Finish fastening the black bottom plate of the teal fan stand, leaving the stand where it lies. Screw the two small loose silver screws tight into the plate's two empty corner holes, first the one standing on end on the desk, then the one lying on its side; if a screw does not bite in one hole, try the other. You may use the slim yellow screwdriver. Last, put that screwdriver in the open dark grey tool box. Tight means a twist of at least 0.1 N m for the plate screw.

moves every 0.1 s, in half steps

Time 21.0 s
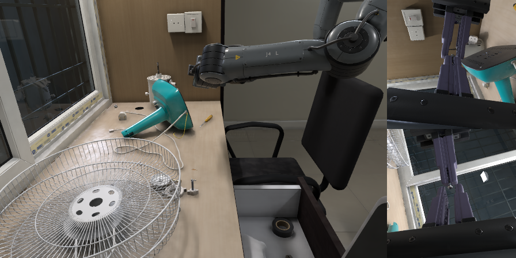C523 R503544492427475437519403516015e626538535 L503544489491515598481597484002e578517395

hold
hold
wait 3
L500500500500500500516
hold
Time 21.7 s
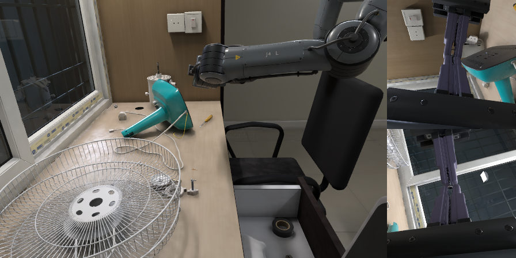C523 R503544492427475437519403516006e626538535 L503544489491515598481597484002e578517395

hold
hold
hold
hold
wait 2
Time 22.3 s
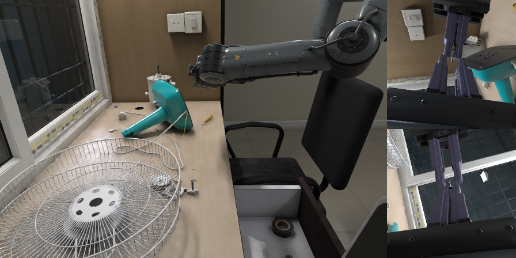C523 R503544492427475437519403516006e626538535 L503544489491515598481597484018e578517395

R503502510 L502500490500500500526
R504506523 L502498477
R497512544503506497500 L503504463494500498500
R484518562508516490500 L502516449488502498500
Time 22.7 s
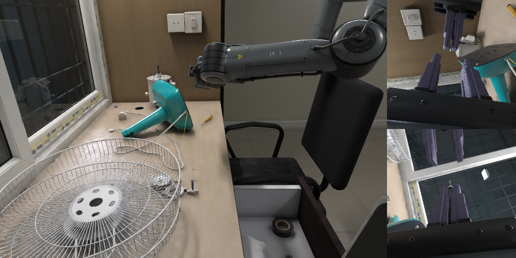C523 R502546499424478439517403514006e626538537 L503544482491518598482596481043e579517392

R463524578511528483500 L496540435474502497500
R447528587513536475500 L493562425458502493500
R440528593513540471500 L493574421450502492500
R440530599509542469500 L491580420447500493500
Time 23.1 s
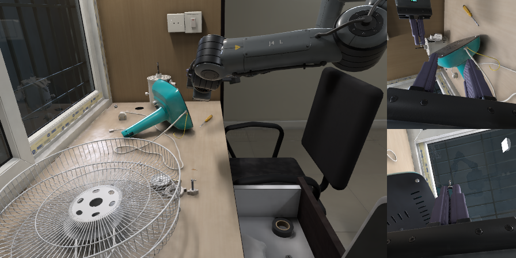C523 R491552519408499460501400502006e628538534 L502558466494548588486586452044e576511384

R442530600505542468500 L494582419445500493500
R444530599502542465500 L492580416443502494500
R444530599499542463500 L491578416442502496500
R445530597494542464500 L491578414442500496500
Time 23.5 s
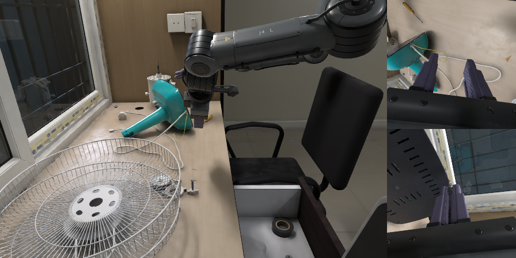C523 R478559541403524490476403505006e621537529 L501576447497580559489559420044e570504383

R448532596490540464500 L493578414444500496500
R452530591487538465500 L493576414443500498500
R460522573487532472500 L491574414441500498500
R473516550490522481500 L492570416443500498500
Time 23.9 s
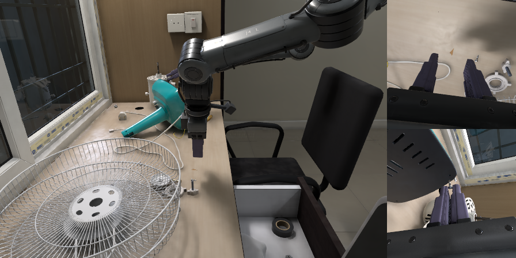C523 R468565558411545510458412523006e606532528 L499593427500598520490520403044e565500389

R487508525495512490500 L494554434455500501500
L498536454468500499500
L499520478483500500500
L498506495494500500500
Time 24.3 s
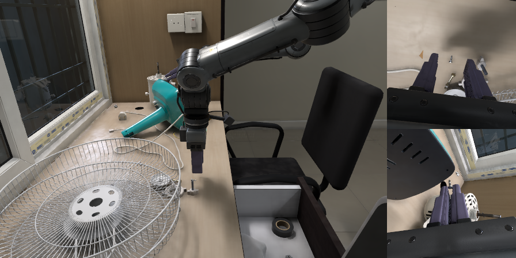C523 R468565560413548513456414525006e602531529 L498600419500600500490500400044e561499396

hold
hold
hold
hold
R499500502
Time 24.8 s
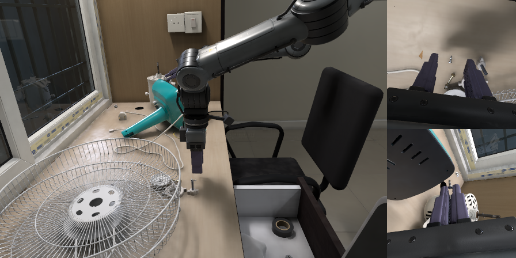C523 R467565560413548513456413525006e602531529 L498600419500600500490500400044e561499397

hold
hold
hold
R498502495
R493502491
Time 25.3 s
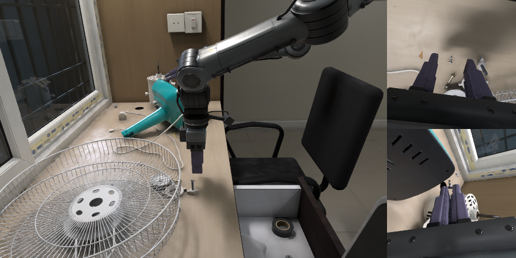C523 R467566560413547513456413525006e602531529 L498600419500600500490500400044e561499397

R490502486
R491502484
R493502491
R494504498
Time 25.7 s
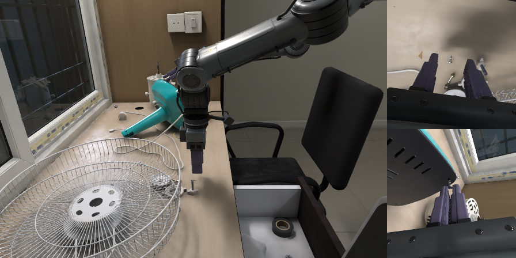C523 R465566557413547513456413525006e600530528 L498600419500600500490500400044e561499397

R495504502
R494504504
R494504504
R497504503
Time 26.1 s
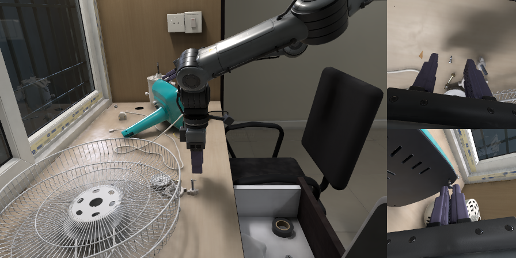C523 R464567558413547513457413525006e599529529 L498600419500600500490500400044e561499397

R497504501
R497502501498500499500
R498500499491502495500
R501502498486506493500
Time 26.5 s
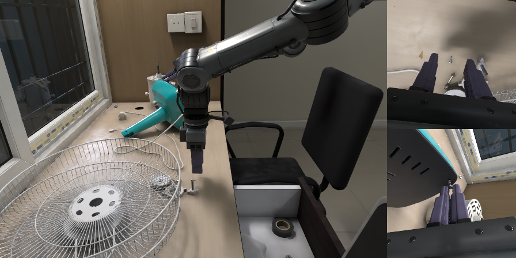C523 R464568558414549512455415528006e598529529 L498600419500600500490500400044e561499397

R499502497482508491500
R499502497480508491500
R498502499482506491500
R500502500482506491500
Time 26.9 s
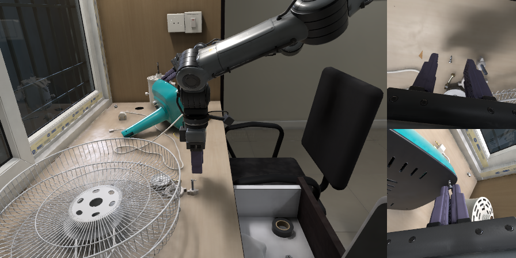C523 R463568558418557509451424543006e595527527 L498600419500600500490500400044e561499397

R499502497482506491500
R499502497482508491500
R499502497480508491500
R499502497482506491500
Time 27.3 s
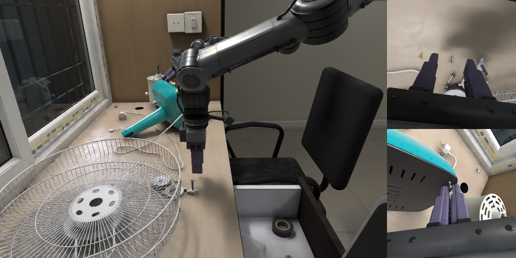C523 R463569557423564504449435556007e591524526 L498600419500600500490500400044e561499397

R499502497489504496500
R499500497
hold
hold
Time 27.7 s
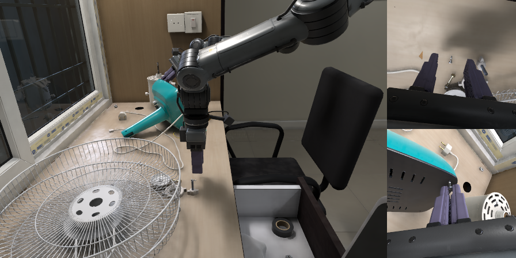C523 R463569557424565503449437559006e590523525 L498600419500600500490500400044e561499397

R498500499500498500514
R496500499500498500509
hold
hold
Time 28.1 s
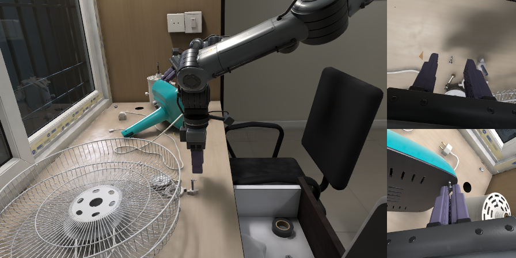C523 R463569557424565503448437558013e590523526 L499600419500600500490500400044e561499397

hold
hold
hold
hold
hold
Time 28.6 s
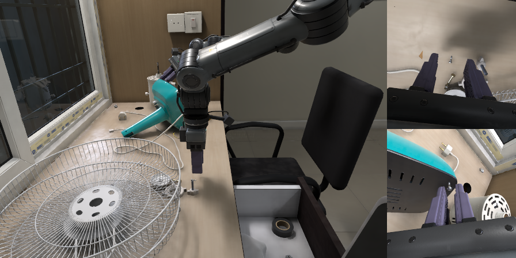C523 R463569557424565503448437558015e590523526 L498600419500600500490500400044e561499397

R511496506e513508505 L500508500500500500471
R524492511502500501500e525516507 L500520500
R533488510508496503500e538524507 L502532501
R533482502514490509500e544526501 L499538502
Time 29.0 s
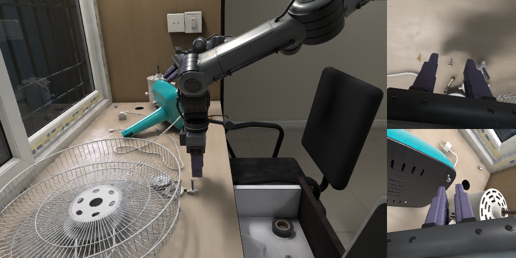C523 R467567559423564503448435556015e595526527 L498604419501600500490500400044e561500401

R528480489526480516500e551528500 L498534499
R520478475537470522500 L500526500
R515476469542466526500 L501520498
R517474466543464527500 L500514500
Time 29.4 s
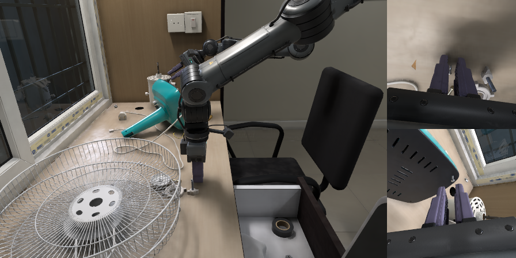C523 R472562554414551501452417527015e606532528 L499610419501600500490500400015e560500409

R518474464543464527500 L497510501
R518476464545464527500 L498508499
R516476461545464527500
R518474462543466527500
